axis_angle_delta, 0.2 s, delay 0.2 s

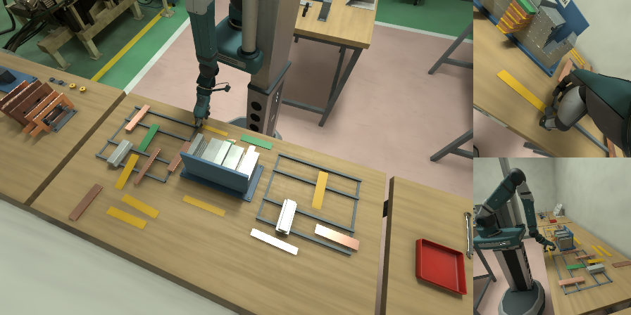R 28 409 33, 5 0 -100, -11 99 -1, 17, tips 17 25 107, 17 70 107, 6 44 74. Base. Camera -428 892 842, 26 -43 -87, -86 -50 -1

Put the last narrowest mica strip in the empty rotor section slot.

position: -0.1 0.0 -2.8; rotation: 0.97 0.22 0.00 1.0; gripper: 1.7; thumb: 0.0 -0.1 0.0; index: 0.0 0.0 0.0; middle: 0.0 0.0 0.1
base: 0.0 0.0 0.0
